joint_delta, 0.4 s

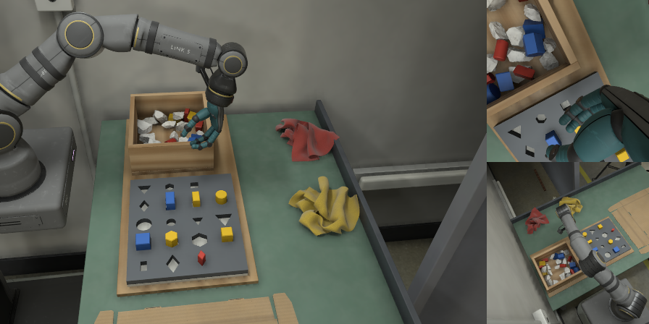R joints -29 51 -41 64 20 93 -20, 471 28 167, -81 -24 -53, 54 5 -84, 27, tips 12 19 105, 18 59 105, 4 59 105. Torso joints 504. Base. Camera 421 -851 897, 15 72 -67, 99 -16 5

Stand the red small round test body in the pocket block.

R501462554535494477338499t500500500i500499500m500500500
